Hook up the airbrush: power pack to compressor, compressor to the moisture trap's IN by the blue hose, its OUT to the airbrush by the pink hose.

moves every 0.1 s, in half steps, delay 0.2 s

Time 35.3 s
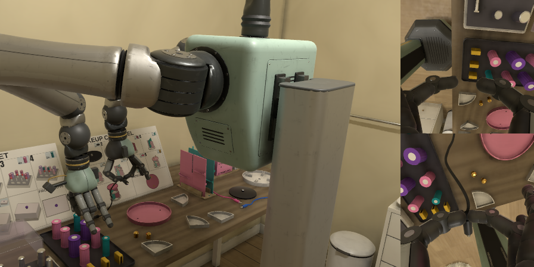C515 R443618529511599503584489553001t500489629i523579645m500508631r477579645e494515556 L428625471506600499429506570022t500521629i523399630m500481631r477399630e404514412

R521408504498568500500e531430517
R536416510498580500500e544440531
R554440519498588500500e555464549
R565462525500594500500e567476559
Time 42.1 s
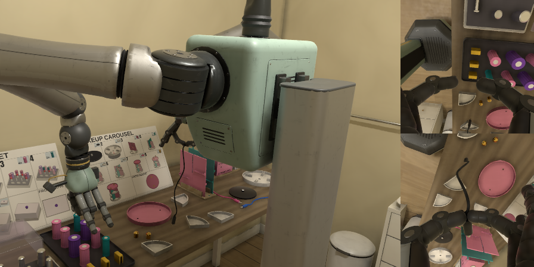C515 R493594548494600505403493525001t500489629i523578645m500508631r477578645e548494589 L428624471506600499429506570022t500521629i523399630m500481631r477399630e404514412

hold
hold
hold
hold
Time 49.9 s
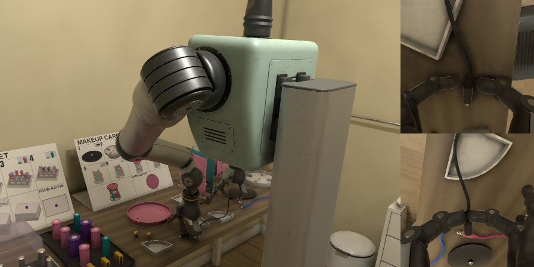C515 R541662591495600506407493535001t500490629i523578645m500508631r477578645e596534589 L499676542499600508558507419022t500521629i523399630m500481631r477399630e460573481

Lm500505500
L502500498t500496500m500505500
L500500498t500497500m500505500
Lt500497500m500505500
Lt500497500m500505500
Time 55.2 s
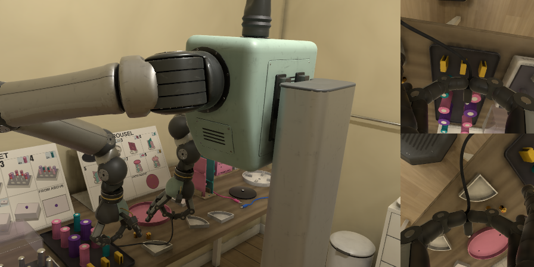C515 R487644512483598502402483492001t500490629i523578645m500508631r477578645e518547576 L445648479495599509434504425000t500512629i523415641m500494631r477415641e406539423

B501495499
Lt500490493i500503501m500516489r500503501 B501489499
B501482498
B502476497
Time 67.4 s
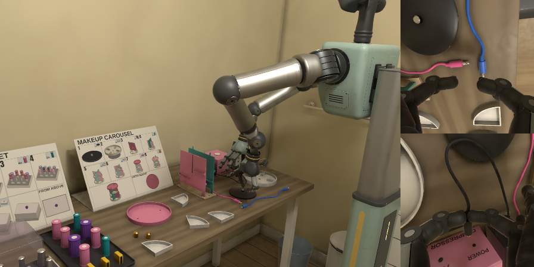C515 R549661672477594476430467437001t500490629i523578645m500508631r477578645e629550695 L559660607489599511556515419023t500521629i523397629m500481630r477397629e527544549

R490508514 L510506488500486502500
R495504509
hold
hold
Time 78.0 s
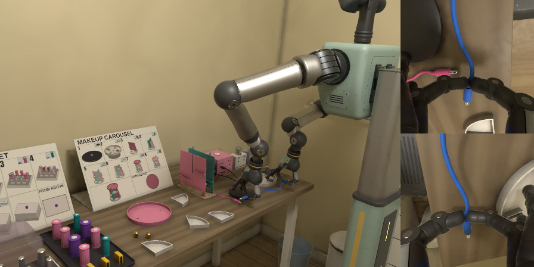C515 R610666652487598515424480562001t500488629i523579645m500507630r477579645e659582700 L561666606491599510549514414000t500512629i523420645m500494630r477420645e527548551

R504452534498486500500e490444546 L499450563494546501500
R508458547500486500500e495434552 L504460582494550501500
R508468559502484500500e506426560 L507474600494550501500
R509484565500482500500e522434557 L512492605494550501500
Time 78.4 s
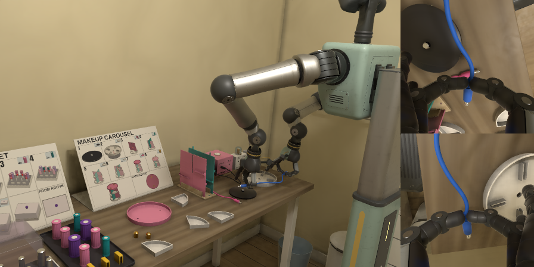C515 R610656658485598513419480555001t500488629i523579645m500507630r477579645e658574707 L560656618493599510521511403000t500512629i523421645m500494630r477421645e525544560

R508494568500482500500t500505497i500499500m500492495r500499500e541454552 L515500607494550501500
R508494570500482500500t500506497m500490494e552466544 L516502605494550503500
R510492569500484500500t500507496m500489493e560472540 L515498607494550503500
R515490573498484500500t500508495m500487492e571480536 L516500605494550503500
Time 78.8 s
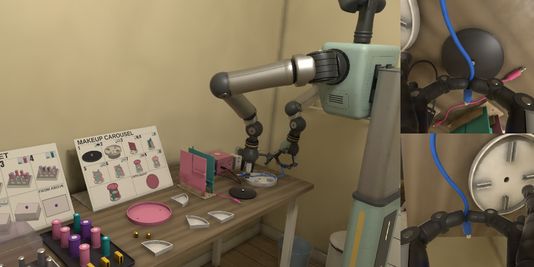C515 R611653675483598512411480542001t500488629i523578645m500506630r477578645e665558721 L563655644496600507479506403000t500512629i523421645m500494630r477421645e526544590

R518488578498482500500t500509495m500486491 L514502603497550505500
R516490582500482502500t500508496m500487492 L508506606497548505500
R510494579500482502500t500509495m500486491 L501510601497544505500
R498504567500484500500t500510494m500484489 L488516585498536502500
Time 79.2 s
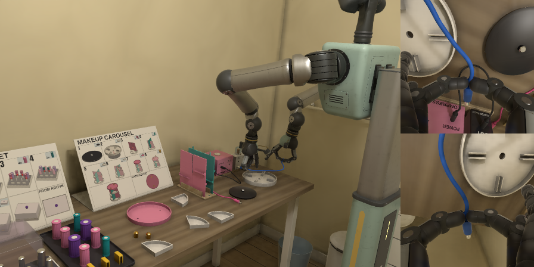C515 R614651689482598509407480532000t500488629i523578645m500506630r477578645e677555727 L565656665496600505448502415000t500512629i523421645m500494630r477421645e531544607

R487512551500488500500 L475524565500526502500
R478516534500490500500t500507496i500499500m500488493r500499500 L469526546502514502500
R477516522502492500500t500505498m500492496 L473524529e523508524
R484510511502494502500 L480518516
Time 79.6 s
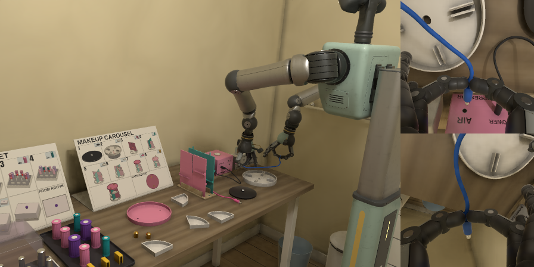C515 R613653703481598507404480521000t500488629i523578645m500507631r477578645e686551731 L562660683495600504429500430000t500512628i523421645m500494630r477421645e540545622

R493504505500496502500 L489510508
Rt500505497 L498504502
Rt500504498i500502499m500494497r500502499 L500500500
R502500498i500506498r500506498
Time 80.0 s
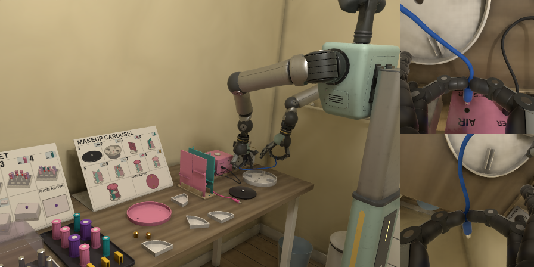C515 R609655706480598507404479517001t500488629i523577645m500507631r477577645e684551730 L558664686495600505428500430000t500512628i523421645m500494630r477421645e544547626

Ri500507497r500507497 L499498496
Ri500506497m500493496r500506497
hold
R500498498i500503498r500503498 L499498496
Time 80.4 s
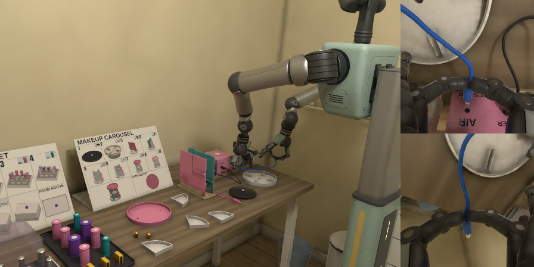C515 R609655706480598506404479517001t500488629i523583643m500507631r477583643e685552730 L558664686495600505428500430000t500512628i523421645m500494630r477421645e544547626

R499498496 L499498494
L499498496
hold
hold
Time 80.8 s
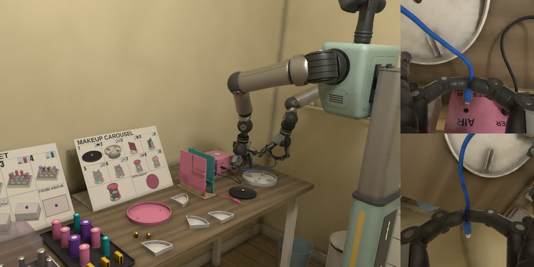C515 R609655706480598507404479517001t500488629i523586641m500507631r477586641e684552730 L558664686495600505428500430000t500512628i523421645m500494630r477421645e544547625

hold
L498498500500502500500
L494498503
L493496505500502500500
L493496507500502500500
L493498507500502500500
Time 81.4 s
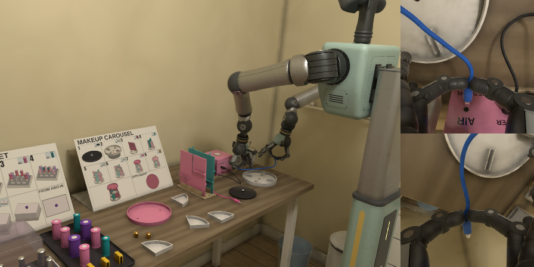C515 R609655706480598507404479517001t500488629i523586640m500507631r477586640e684552730 L557664687495600505428500431000t500512628i523421645m500494630r477421645e544547626

L495500505
L495498505
L493498505
L493498507
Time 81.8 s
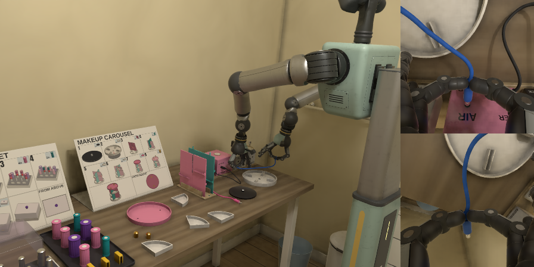C515 R609655706480598507404479517001t500488629i523586640m500507631r477586640e684552730 L556664689495600505427500432000t500512628i523421645m500494630r477421645e545547627

L493498507
L492498510
L490498510
L487498508500504502500
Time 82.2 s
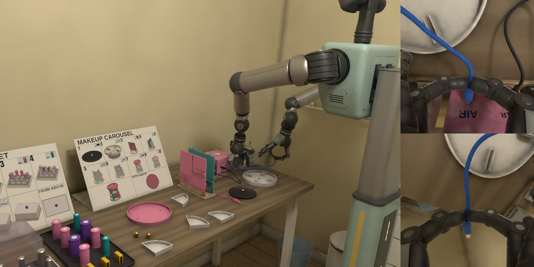C515 R609655706480598507404479517001t500488629i523586640m500507631r477586640e684552730 L554664690495600505427500432000t500512629i523421645m500494630r477421645e546547628

L488496510500506502500
L486496513502508500500
L484496515502508500500
L486496515
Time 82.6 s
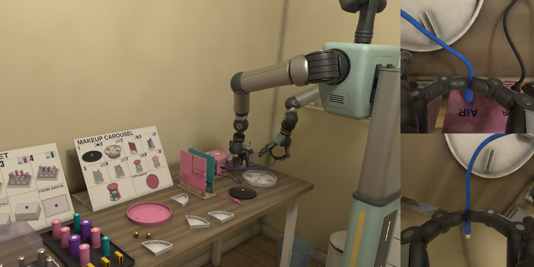C515 R609655705480598507404479517001t500488629i523586640m500507631r477586640e684552730 L553664691495600504425499433000t500512628i523421645m500494630r477421645e547547629

L485496517500502502500
hold
hold
L488496512
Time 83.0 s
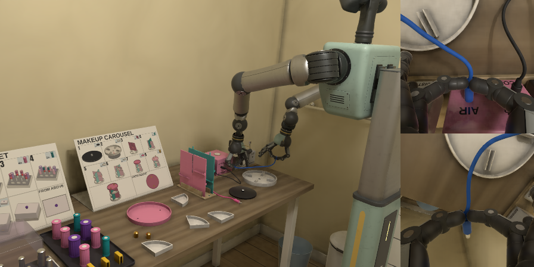C515 R609655705480598507404479517001t500488629i523586640m500507631r477586640e684552730 L553664691496600504423499436000t500512628i523421645m500494630r477421645e548548630

L492496510
L495496507
L499494504
L502496500
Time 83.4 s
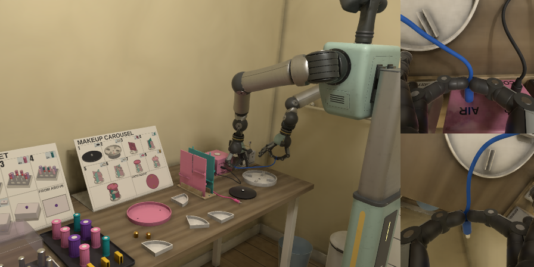C515 R609655706480598507404479517001t500488629i523586640m500507631r477586640e684552730 L553664691495600504423499436000t500512628i523421645m500494630r477421645e548548630

L504496499
hold
hold
hold
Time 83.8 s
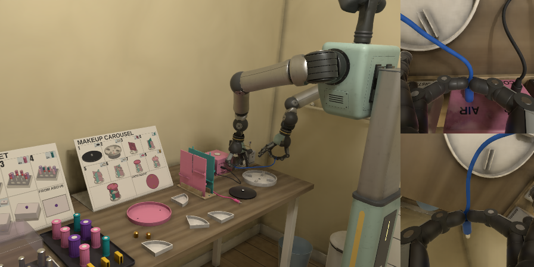C515 R609656706480598506404479517001t500488629i523586640m500507631r477586640e684552730 L553664691495600504423499436000t500512628i523421645m500494630r477421645e547547629

L504496497t500491495m500514491
Lt500497497i500492495m500506495r500492495
Lt500505499i500483489m500493499r500483489
L505496495t500509501i500485491m500487500r500483489
L507484493t500509501i500487491m500486501r500484489
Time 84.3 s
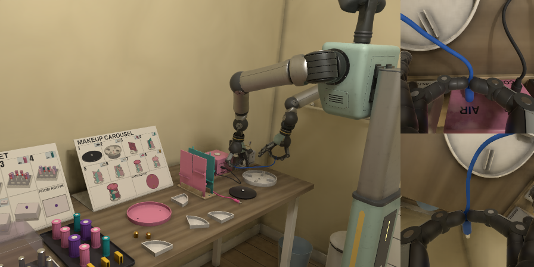C515 R609655706480598507404479517001t500488629i523586640m500507631r477586640e684552730 L553664691495600505423499436001t500512629i523417642m500494630r477417642e547547629

L508470488i500490493m500492501
L511460480t500503500
R500498498 L515458471500504500500t500501500
L521458460500518500500e472464477
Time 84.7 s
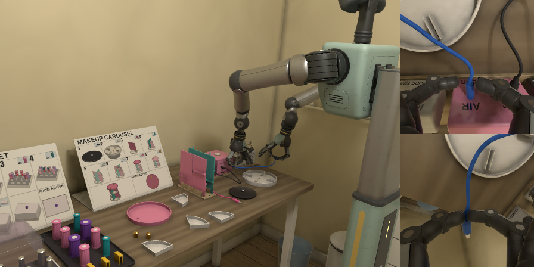C515 R609655706480598507404479517001t500488629i523586640m500507631r477586640e684552730 L555661690495600505423499437021t500520629i523401632m500481630r477399630e545545628

R497498496500498500500 L526462451500534498500e471462475
R486500492502488502500 L527468445500554498500e473464474
R473502484503476504500 L527476443498566498500
R462502478503464506500e467494496 L526482437497572496500
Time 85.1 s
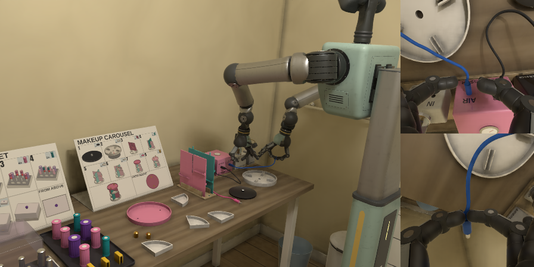C515 R608655706480598506404479516001t500488629i523586640m500507631r477586640e683552730 L560651681497600506412500452023t500521629i523399630m500481630r477397629e537535620

R451502476503454506500 L525486435497574496500
R441502474501450508500 L519492434496574499500
R436502473501450508500 L513494433496574499500e482496467
R438504472501452508500i500502499r500502499 L502500433496572499500e478508455
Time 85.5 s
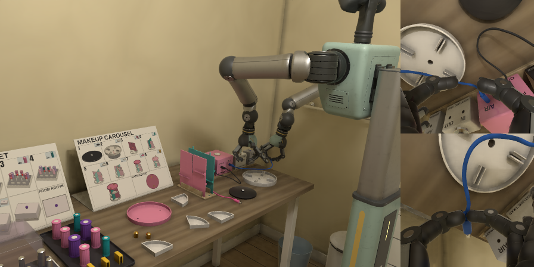C515 R601656702476597503403476491001t500488629i523586640m500507631r477586640e678551729 L565648669501600505400501498023t500521629i523399630m500481630r477397629e533531615

R436504471499452508500i500503499r500503499 L492508430498572498500e480510453
R433508477497452509500i500501500r500501500 L484514434498574500500e482510454
R433512489499456508500t500505497i500498501m500492495r500498501 L479518439498574500500e484514454
R442518504499464506500m500491495 L477520439496576501500e486516456
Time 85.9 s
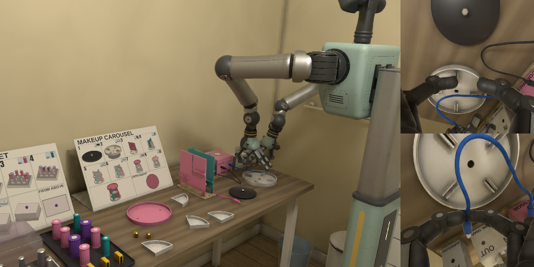C515 R584658695471595491417470453001t500488629i523589639m500507631r477589639e664551724 L565649653503600501418502557023t500521629i523399630m500481630r477397629e527531604

R456518518499476504500t500506496i500497501m500490494r500497501 L477516439496574501500e488516455
R469516522499486504500i500498501r500497501 L477514437496574503500e488524445
R481512520t500505497i500496502m500491495r500496502 L479516437498574502500e489514447
R490506512i500495503r500496503 L479516437498574502500e493516448
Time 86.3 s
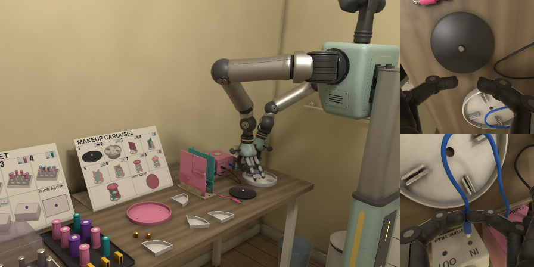C515 R573661696470594484431467436001t500488629i523586641m500507631r477586641e656552720 L560653641503600498455503589023t500521629i523399630m500481630r477397629e525533596

R495504507i500495503r500496502 L479516439499574504500e494518444
Ri500496502r500496502 L477516439499572504500e495518436
L476514441498574502500e495508438
L481512447500572502500e500508441
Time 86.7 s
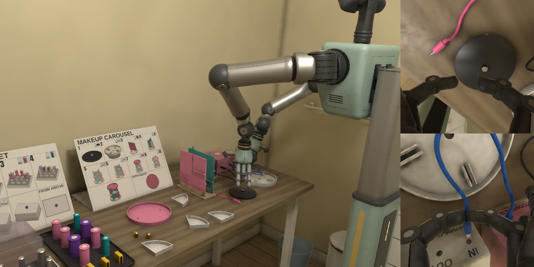C515 R570664699470594483433466434001t500488629i523581644m500507631r477581643e654553718 L554656627499600496509504600023t500521629i523399630m500481630r477397629e523537583

L487510458500566502500e502508451
L490508467500554502500
L494504477500538502500
L498502486500520502500
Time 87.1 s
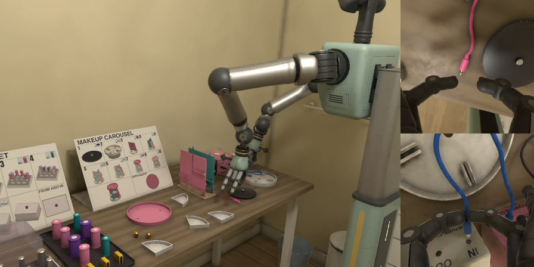C515 R570664699470594483432466434001t500488629i523579645m500507631r477579644e654553718 L550660616495600497558505581023t500521629i523399630m500481630r477397629e523539570

L499500496500506502500
Ri500499501r500499501
hold
hold
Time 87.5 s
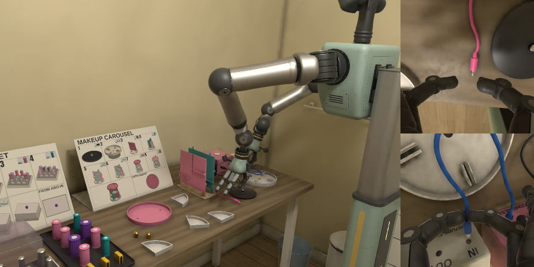C515 R570664699470594483432466435001t500488629i523579645m500507631r477579644e654553718 L548661613494600498572506570023t500521629i523399630m500481630r477397629e523539566

hold
R504498499 L504498501
R504498501 L507498503
hold
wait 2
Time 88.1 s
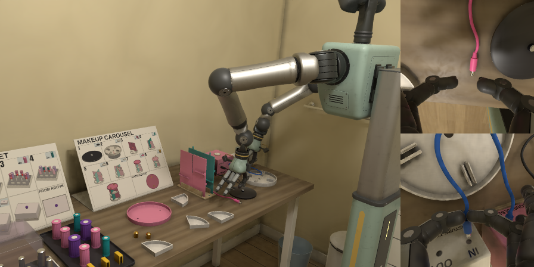C515 R570664699470594483432466435001t500488629i523578646m500507631r477578645e654553718 L549661613494600498571506570023t500521629i523399630m500481630r477397629e523539567

hold
R500496502503500504500
R497494507
R497496509
R495498507
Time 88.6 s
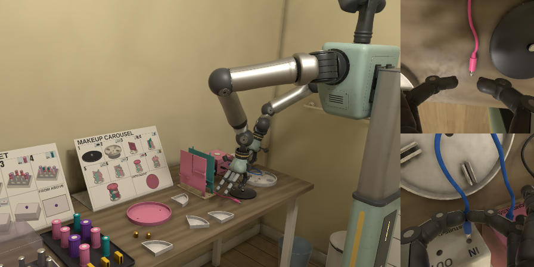C515 R569664700468593484433466434001t500488629i523578646m500507631r477578645e654553718 L549661613494600498571506570023t500521629i523399630m500481630r477397629e523539567

R495498505
R495498505
R495498505
R495498505
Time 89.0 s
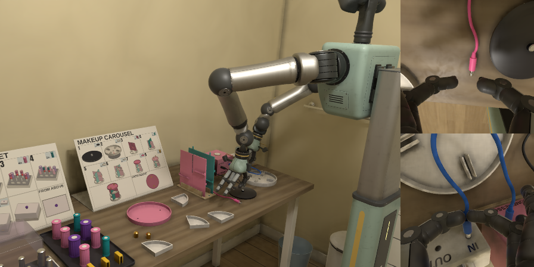C515 R568663701468593484433466434001t500488629i523578646m500507631r477578645e653553717 L549661613494600498571506570023t500521629i523399630m500481630r477397629e523539567

R493498509
R493496509502500502500t500507496m500490494
R492496510502498502500m500488492
R492496510502494502500t500509495m500487491
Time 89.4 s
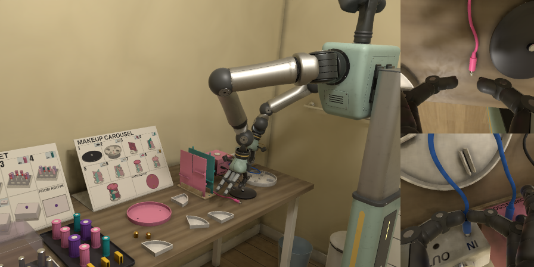C515 R567664702469593484433466434001t500488629i523578646m500506631r477578645e652553717 L549661613494600498571506570023t500521629i523399630m500481630r477397629e523539567

R490496512503492504500t500510494m500485490
R488496514505494503500t500511493m500484489
R486496515502496502500m500483488
R486496513
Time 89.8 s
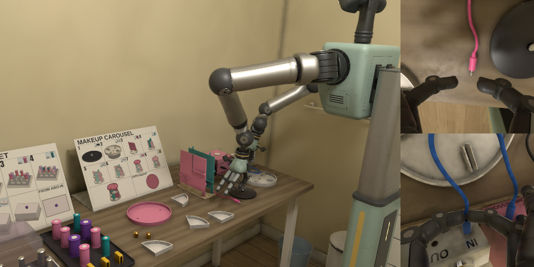C515 R566664703469594484436466431000t500488630i523578646m500506631r477578645e651553716 L549660613494600498571506570023t500521629i523399630m500481630r477397629e523539567

hold
R492494510503500504500
R495496505
R496496503
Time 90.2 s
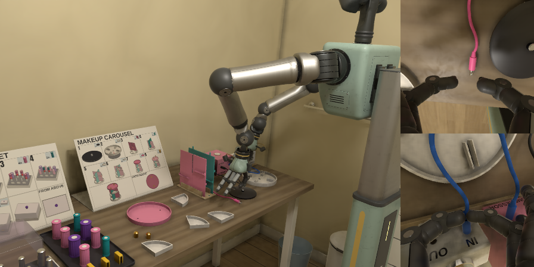C515 R565664704469594483437467430000t500488629i523578646m500506631r477578645e650553715 L549660613494600498571506570023t500521629i523399630m500481630r477397629e523539567

R500496500
R503496495
R505496493
R507496493500498500500
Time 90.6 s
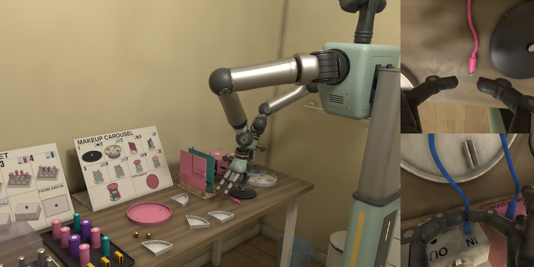C515 R565664704468593484437467430000t500488629i523578646m500506631r477578645e651553716 L549661613494600498571506570023t500521629i523399630m500481630r477397629e523539567

hold
hold
hold
R507498493t500510494i500502498m500486490r500502499
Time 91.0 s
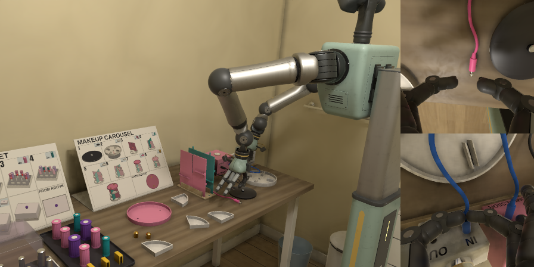C515 R565664704468593485437467430000t500488630i523578646m500506631r477578645e651553717 L549661613494600498571506570023t500521629i523399630m500481630r477397629e523539567

R508498490t500502497i500512494m500496495r500512494
Rt500494500i500519489m500508498r500514492
R511494492t500491499i500518488m500513499r500519487
R519478495t500491500i500512490m500514501
R528462497t500494500i500507494m500508501e521472525
